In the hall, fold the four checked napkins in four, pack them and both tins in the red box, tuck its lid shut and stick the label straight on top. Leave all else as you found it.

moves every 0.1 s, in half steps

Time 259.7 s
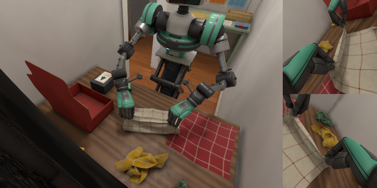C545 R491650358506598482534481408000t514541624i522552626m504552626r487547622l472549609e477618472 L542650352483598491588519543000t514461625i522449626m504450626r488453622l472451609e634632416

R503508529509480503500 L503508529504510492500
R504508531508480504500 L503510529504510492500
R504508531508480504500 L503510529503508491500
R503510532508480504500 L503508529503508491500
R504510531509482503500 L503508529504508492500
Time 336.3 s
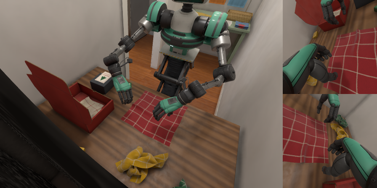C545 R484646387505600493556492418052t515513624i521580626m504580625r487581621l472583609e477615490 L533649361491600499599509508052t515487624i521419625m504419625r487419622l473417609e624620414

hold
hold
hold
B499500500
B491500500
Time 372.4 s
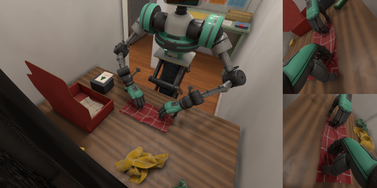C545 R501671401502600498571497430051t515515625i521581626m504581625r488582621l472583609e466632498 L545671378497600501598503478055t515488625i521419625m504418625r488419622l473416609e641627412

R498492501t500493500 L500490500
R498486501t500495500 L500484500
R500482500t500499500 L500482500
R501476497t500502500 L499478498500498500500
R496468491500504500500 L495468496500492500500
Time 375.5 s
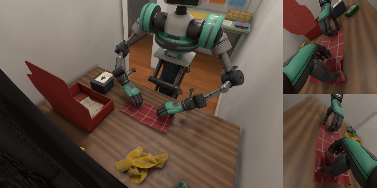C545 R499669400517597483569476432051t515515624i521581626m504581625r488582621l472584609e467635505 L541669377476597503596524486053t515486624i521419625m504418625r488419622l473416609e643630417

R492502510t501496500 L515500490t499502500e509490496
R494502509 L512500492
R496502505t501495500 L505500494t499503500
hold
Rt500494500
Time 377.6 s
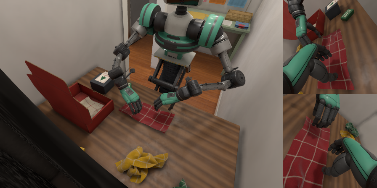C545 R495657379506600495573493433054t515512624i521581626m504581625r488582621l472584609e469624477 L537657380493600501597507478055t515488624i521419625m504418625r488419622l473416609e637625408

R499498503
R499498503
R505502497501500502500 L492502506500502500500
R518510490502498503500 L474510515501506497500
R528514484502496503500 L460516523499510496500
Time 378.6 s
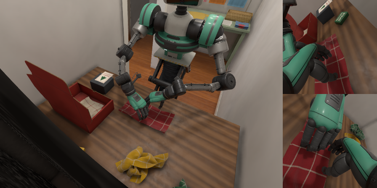C545 R505662373502600498577497436054t515512624i521581626m504581625r488582621l472584609e476623470 L523662389498600501594502465055t515488624i521419625m504418625r488419622l473416609e623629406

R527514486502496503500 L463512520498508497500
L481506511497504499500
hold
L501498502
hold
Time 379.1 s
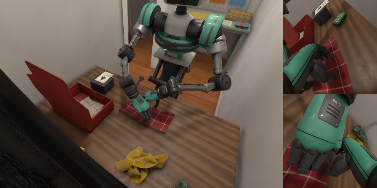C545 R508664372500600499578499437054t515512624i521581626m504581625r488582621l472584609e478622467 L519664391499600500592500461055t515488624i521419625m504418625r488419622l473416609e618630406

R500508500 L500508500
R500526500 L500526500
R502534499 L500534500
R500526500 L500526500
R500516500 L500518500
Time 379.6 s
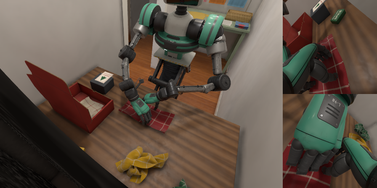C545 R508669371501600499578499437054t515512624i521581626m504581625r488582621l472584609e480623467 L518669391499600500592501461055t515488624i521419625m504418625r488419622l473416609e618631407

R498514501 L501514502
R501512502 L501510502
L500504500
Lt501499500
Rt500501500
hold
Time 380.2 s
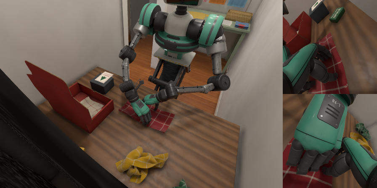C545 R508671372500600499578499437054t515512624i521581625m504581625r488582621l472584609e480624467 L518671391499600500592501462055t515488624i521419625m504418625r488419622l473416609e618632407

Rt500505500i500495500m500495500r500495500l500495500 L500502500t500495500i500505500m500505500r500505500l500505500
R500502500
Ri500495500m500495500r500495500l500495500 Lt500495500i500505500m500505500r500505500l500504500
Rt501505500i500495500m500495500r500495500l500495500 Lt501495500i500505500m500505500r500505500l500504500
Ri500494500m500495500r500495500l500495500 Lm500505500r500506500l500504500
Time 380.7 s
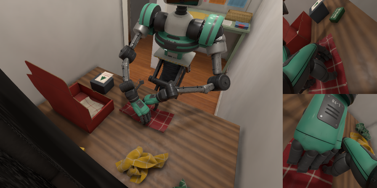C545 R508671372500600499578499437043t515516624i521574626m504574625r488574621l472576609e480624467 L519671391499600500592500462043t515484625i521426625m504425625r488426622l473423609e618632407

Rt500505500i500494500m500495500r500495500l500495500 Lt500495500i500504500m500505500r500506500l500504500
Rt500505500i500494500m500495500r500495500l500495500 Lt500495500i500504500m500505500r500506500l500505500
Rt500505500i500494500m500495500r500495500l500495500 Lt500495500i500504500m500505500r500506500l500505500
Rt500505500i500494500m500495500r500495500l500495500 Lt500495500i500504500m500505500r500506500l500505500
Rt500505500i500494500m500495500r500495500l500495500 Lt500494500i500504500m500505500r500506500l500505500
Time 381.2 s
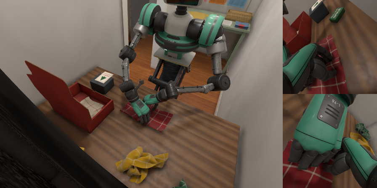C545 R508671372500600499578499437030t515521625i521565626m504566625r488566621l472568609e480624467 L519671391499600500592500462031t514478625i521432625m504433625r488436622l473431609e618632407

Rt500506500i500494500m500495500r500495500l500495500 Lt501494500i500504500m500505500r500506500l500505500
Rt500506500i500493500m500495500r500495500l500495500 Lt501494500i500505500m500505500r500506500l500505500
Rt500506500i500493500m500495500r500495500l500495500 Lt501493500i500505500m500505500r500506499l500505500
Rt500507500i500493500m500495500r500495500l500495500 L500504500t500493500i500505500m500505500r500506499l500505500
Rt500507500i500492499m500495500r500495500l501495500 Lt500493500i500505500m500505500r500506500l500505500
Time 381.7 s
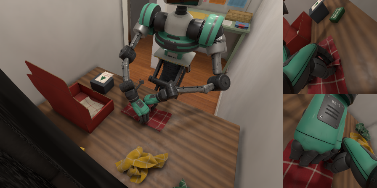C545 R509671371501600499578499437015t516528625i521556627m504558625r488558622l472560609e480624467 L519671391499600499592501462015t515470625i521439625m504441626r488445621l472439609e618632407

Rt499507500i500492499m500495500r500495500l501495500 Lt500493500i500505500m500505500l500505500
Rt499508499i500492498m500495500r500495500l500495500 Lt500493499i500505500m500506500r500505500l500506500
Rt499504499i500497499m500494500r500495500l500495500 Lt500492499i500505500m500506499r500506499l500506500
Rm500494499r500495500l500495500 Lt501492499i500506500m500506499l500506500
Rm500494500r500495500l500495500 L502504499502500499500i500506499m500506499l500506500
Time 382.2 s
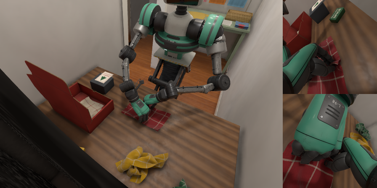C545 R509671372501600499578499437004t516532625i521552626m504550625r488550622l472552609e480624467 L518671391499600500592501462004t514465625i521445626m504447626r487452622l472448610e618632407

Rt500507499i500496499m500500499r500496500 Lt501497499i500507499m500506499
Rt500512497i499493498m501500498 Li500507499m500502499
Rt500513496i499492497m501499498 Lt501495499m500502499
R497500499 L500502500t501489497i500503498m500503498
R497494499t500511497 L502496499t502485496i499505498m500504498
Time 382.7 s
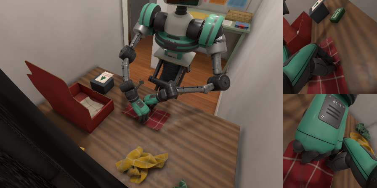C545 R508671372501600499578499437000t516535624i521551626m504551625r488547622l472549609e480624467 L518671391499600500592500461002t514465625i521448626m504449626r487452622l472451609e618631407

R497488499 L500490500t502484496i499506498m500505498
R500486500 L501486502t502485496
R500480500 L501480502
R500472500 L500472500t502485495i499508497
R500464500e486486497 L500466500m501505498
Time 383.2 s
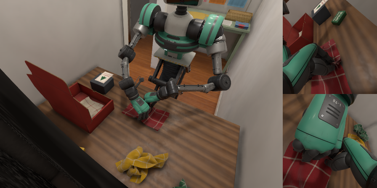C545 R508666372501600499578499437000t516536624i521551626m504551625r488547622l472549609e479623467 L518666391499600500592501461000t514463625i521448626m504449626r487452622l472451609e618630406

R500464500 L501464502
R498464501 L500464500
R498464501 L500464500
R500472500 L501474502
L499486503
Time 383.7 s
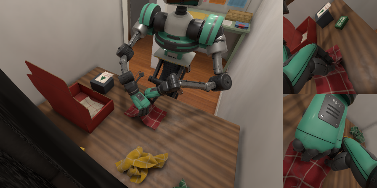C545 R508657372500600499578499437000t516536624i521551626m504551625r488547622l472549609e476620467 L519658391499600500592500462000t514463625i521448626m504449626r487452622l472451609e617628404

hold
L500500500
hold
hold
R498484501 L500484500
R497468499 L500470500498500501500
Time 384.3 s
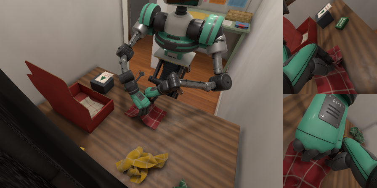C545 R508655372500600499578499437000t516536624i521551626m504551625r488547622l472549609e476620466 L518655391499600500592501461000t514463625i521448626m504449626r487452622l472451609e617628404

R497462499498500501500 L498462501
R499464498 L498464501
R497462499498500501500 L497462499498500501500
R497462499 L499462498
R497462499498500501500 L500462500
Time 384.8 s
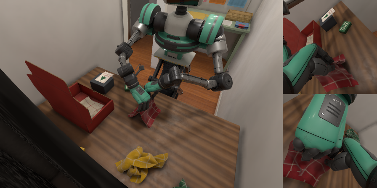C545 R507646371500600498578499437000t516536624i521551626m504551625r488547622l472549609e475617465 L518646391499600498592501462000t514463625i521448626m504449626r487452622l472451609e616625401

R499462498 L500462500
R497462499 L498464501498500501500
R497464499 L498464501
R497462499498500501500 L498462501
R499464498 L499466498
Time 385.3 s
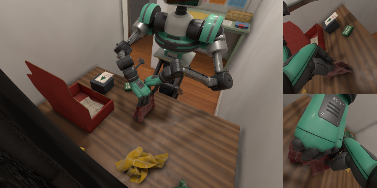C545 R507636371499600497578499437000t516536624i521551626m504551625r488547622l472549609e473613464 L518636391498600497592501461000t514463625i521448626m504449626r487452622l472451609e614622399

R497478499 L500478500
R500492500
L500498500497500499500
hold
L501500502500500500500
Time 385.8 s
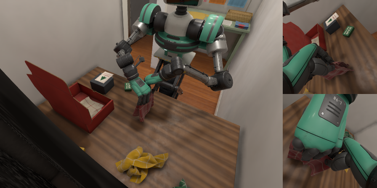C545 R507634371499600497578499437000t516536624i521551626m504551625r488547622l472549609e473612463 L517634390498600496592500461000t514463625i521448626m504449626r487452622l472451609e613621398

hold
B501498500
B506491500
B514478500
R490502500500500500500 B522465501
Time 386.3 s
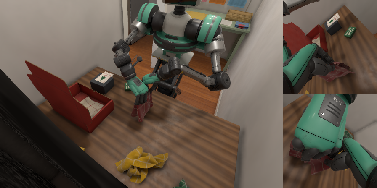C545 R501634371498600497578500438000t516536624i521551626m504551625r488547622l472549609e468612463 L512634390497600497592501461000t514463625i521448626m504449626r487452622l472451609e608621398

B528456501
B530453501
B529455501
B524461501
R510496500 B518471500
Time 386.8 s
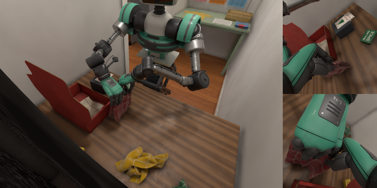C545 R473635370499600497578499438000t516536624i521551626m504551625r488547622l472549609e441612462 L483635389498600497592500462000t514463625i521448626m504449626r487452622l472451609e581621397

B509485500
hold
L512496499
R507496500
hold
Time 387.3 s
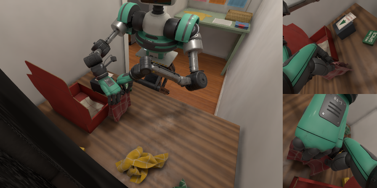C545 R472634370498600497578499438000t516536624i521551626m504551625r488547622l472549609e437612462 L482634389498600497592501462000t514463625i521448626m504449626r487452622l472451609e577621397

hold
hold
hold
hold
hold
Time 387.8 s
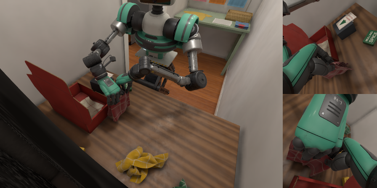C545 R471634370498600497578499438000t516536624i521551626m504551625r488547622l472549609e437612462 L482634389498600497592501462000t514463625i521448626m504449626r487452622l472451609e577621397

hold
hold
hold
hold
hold
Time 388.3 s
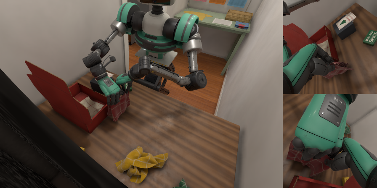C545 R471634370498600497578499438000t516536624i521551626m504551625r488547622l472549609e437612462 L482634389498600497592501462000t514463625i521448626m504449626r487452622l472451609e577621397

hold
R489498484498500501500 L489498484498500501500
R476498465497500502500 L476498465496500501500
R471498457498500504500 L472498456496500501500
R469498458498500504500 L473498458496500501500
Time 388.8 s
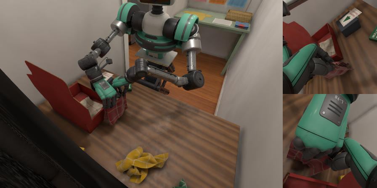C545 R466634363497600496578500438000t516536624i521551626m504551625r488547622l472549609e439608458 L477634382498600495592500462000t514463625i521448626m504449626r487452622l472451609e573619396

R472498459495500503500 L472498459495500503500
R472498459495500503500 L472496459495500503500
R472496459495500503500 L472496459494500502500
R470496463495500503500 L472498463
R465502485496502505500 L465502485496500501500
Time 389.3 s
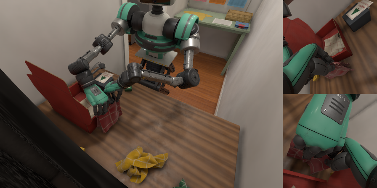C545 R459634353494600492578500438000t516536624i521551626m504551625r488547622l472549609e445599451 L470634372497600491592500461000t514463625i521448626m504449626r487452622l472451609e565616394

R459508511 L461508510497500502500
R454510524497500502500 L457508525497500502500
R455510526 L453510527
R457510525 L455510526
R457510522498500501500 L457510525498498501500
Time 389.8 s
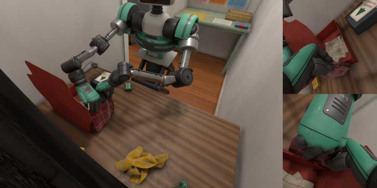C545 R447636358493599490578500438000t516536624i521551626m504551625r488547622l472549609e439602456 L458637377496599489592500461000t514463625i521448626m504449626r487452622l472451609e556615396

R457510522 L457508525497498502500
R457510525 L457510525497500502500
R457508525498500501500 L455510526
R458510524 L458508524498500501500
R474506515 L472504516
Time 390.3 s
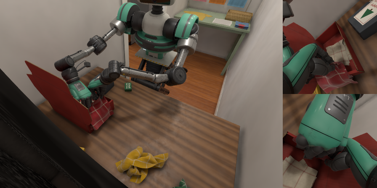C545 R436639364492599489578499438000t516536624i521551626m504551625r488547622l472549609e433606462 L447639383495599487592500461000t514463625i521448626m504449626r487452622l472451609e548615399

R491502504
hold
L503500501
hold
hold
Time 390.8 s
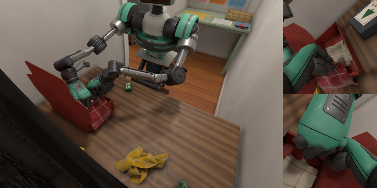C545 R435639364492599489578500438000t516536624i521551626m504551625r488547622l472549609e433606462 L447639383495599487592500461000t514463625i521448626m504449626r487452622l472451609e547615399

hold
hold
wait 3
R492510506 L492510506
R484522511 L484522511
R479528515 L480528514
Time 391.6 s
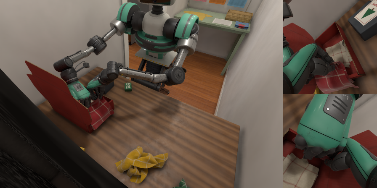C545 R434641365492599489578500438000t516536624i521551626m504551625r488547622l472549609e432607463 L445642384495599488592500461000t514463625i521448626m504449626r487452622l472451609e546616400

R480526514 L479526515
R479526512 L480526514
R479528512 L480526514
R480528514 L480526514
R480526514 L480526514
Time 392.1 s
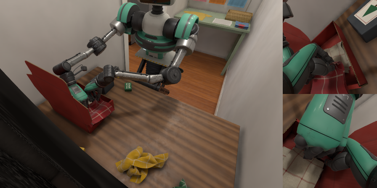C545 R428649368492599489578499438000t516536624i521551626m504551625r488547622l472549609e431610466 L440649388495599487592500461000t514463625i521448626m504449626r487452622l472451609e542617403

R479526512 L480528514
R479526512 L480526514
R479522512 L481524511
R480520514 L482520512
R482518512 L482518512
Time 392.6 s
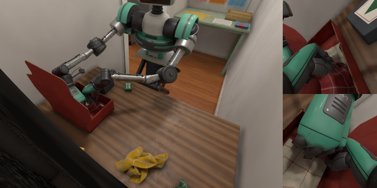C545 R423655372492599489578499438000t516536624i521551626m504551625r488547622l472549609e430612469 L434655391495599487592500461000t514463625i521448626m504449626r487452622l472451609e538618406

R481518511 L480518514
R479518512 L479516512
R479518512 L480516514e485490503
R479518512 L480518514e489484498
R479516512 L480516514e486482497
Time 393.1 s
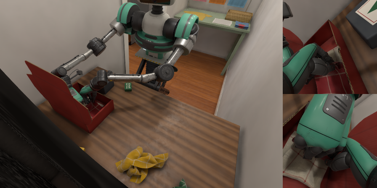C545 R418660375492599489578499438000t516536624i521551626m504551625r488547622l472549609e429613470 L429661394495599487592500461000t514463625i521448626m504449626r487452622l472451609e534616408

R479514515 L479512515e483482500
R477512516 L477510516e480480502
R474510515 L474508515e479478505
R474508515 L474508515e476478507
R474508515501500502500 L475508517e475480510
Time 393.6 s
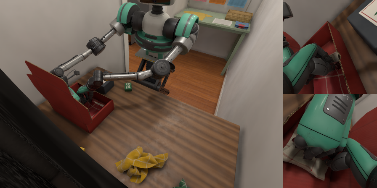C545 R411663379492599489578499438000t516536624i521551626m504551625r488547622l472549609e427613472 L423664398495599487592500461000t514463625i521448626m504449626r487452622l472451609e528611409

R476508514 L477506516e476482511
R486504507 L485504510e486488507
R495500503
hold
L502498499
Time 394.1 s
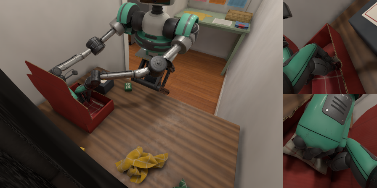C545 R408664381491599489578500438000t516536624i521551626m504551625r488547622l472549609e427612473 L419665400495599487592500461000t514463625i521448626m504449626r487452622l472451609e525608410

hold
R500500500t500510497i500493498m500497499 Lt502486496i500507498m500504498r500501500l500499500
Rt500501499i500503501m499506501r499509501l498508501 Lt501496498i501497500m499495499r499492501l498492501
Rt499487500i500519501m499518501r499522502l497520502 Lt501513500i500484501m499480500r499482501l497479502
Rt499478500i500524500m500523500r499531500l499527501 Lt501523499i500472500m500475500r500472501l500472500
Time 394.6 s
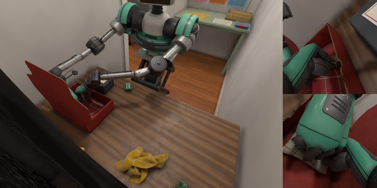C545 R408665381491599489578500438009t516534624i521556627m504558626r487557623l470558611e427612473 L419665400495599487592500462007t515464625i521444627m503441626r486443623l470442611e525608410

Rt499479500i500522499m500522499r501524499l502524499 Lt500523499i500478499m501483499r500481500
Ri500514498r501511498l503514498 Lt500513499i500486498m501488499r502491499
Rt500496500i500507499r501504499 Lr501493498l501494499
Rl501502499 Lm500496500l501496499
Rr500501500
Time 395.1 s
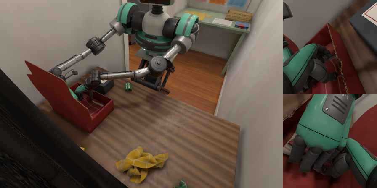C545 R408665381491599489578500438052t515513624i521580625m504580625r488581622l472582609e427612473 L419665400495599487592500462052t515487624i521420625m504420625r488420621l472418609e525608410

Lr500499500
hold
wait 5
R500482500 L500482500
R500464500 L500462500e505476482
R500454500 L500452500e506464477
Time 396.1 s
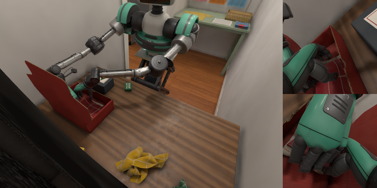C545 R408660380491599489578500438052t515513624i521580625m504580625r488581622l473583609e426612473 L419660400495599487592500462053t515487624i521420625m504419625r488419621l473417609e525606409

R501454502 L504454499e509464474
R506454498498502497500e486488507 L522454490504492502500e532470459
R514454495498506494500 L543454478505482504500
R517452493498506494500 L556452472506478505500
R519452492500506493500 L557452470508478504500
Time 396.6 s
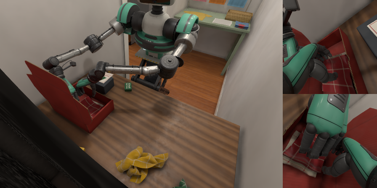C545 R411648379494599488576497435052t515513624i521580625m504580625r488581622l473583609e423609475 L428648395493599489596504473053t515487624i521420625m504419625r488419621l473417609e536600398

R517452493499506491500 L557450470508478504500
R515456494497506492500 L552454474507480503500
R509472499 L532472483504488502500
hold
L500500500
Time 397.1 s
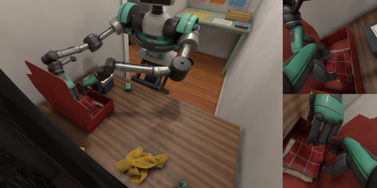C545 R413640379498599487574493433052t515513624i521580625m504580625r488581622l473583609e422608475 L437641391492599492599507485053t515487624i521420625m504419625r488419621l473417609e548598391

hold
hold
B499507500
B496519500
B494532500
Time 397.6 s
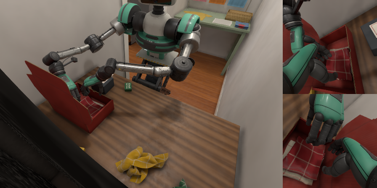C545 R417641377499599487574492433052t515513624i521580625m504580625r488581622l473583609e426608474 L440641390493599492599506485053t515487624i521420625m504419625r488419621l473417609e551598390

B492542500
B491548500
B490549500
B491545500
B493537500
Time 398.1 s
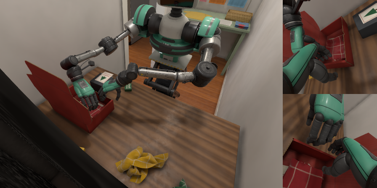C545 R442640368498599488574493433052t515513624i521580625m504580625r488581622l473583609e449608466 L465640381492599492599507485053t515487624i521420625m504419625r488419621l473417609e574598382

B495526500
B497514500
hold
hold
hold
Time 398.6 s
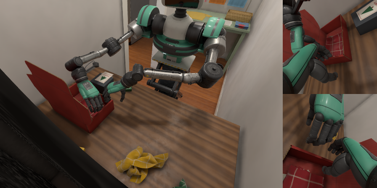C545 R446641367498599487574493433052t515513624i521580625m504580625r488581622l473583609e455608463 L469641379492599492599507485053t515487624i521420625m504419625r488419621l473417609e581598380

hold
hold
Le499512503
Le495538513
Le491562526
